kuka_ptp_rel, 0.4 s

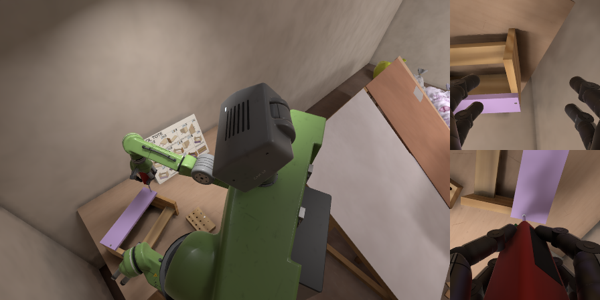R joints -8 4 83 21 45 -130 39, 572 -131 288, 6 -2 -100, 96 27 6, 18, tips 21 -16 144, 18 19 146, -18 16 145, -18 -16 145. L joints 0 -50 56 112 36 -110 -58, 405 200 241, 46 0 -89, 6 100 3, 103, tips 19 59 147, 18 -60 147, -18 -60 147, -18 59 147. Torso joints 841. Base. Camera 3 279 1158, 25 -63 -74, -92 -40 3

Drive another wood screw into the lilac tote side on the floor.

R: PTP_REL {A1 0.04, A2 0.70, A3 -0.86, A4 -0.11, A5 -0.28, A6 0.44, A7 -0.31}
R: GRIP(3.4)
L: PTP_REL {A1 -0.02, A2 0.06, A3 0.02, A4 -0.08, A5 0.00, A6 -0.02, A7 0.02}
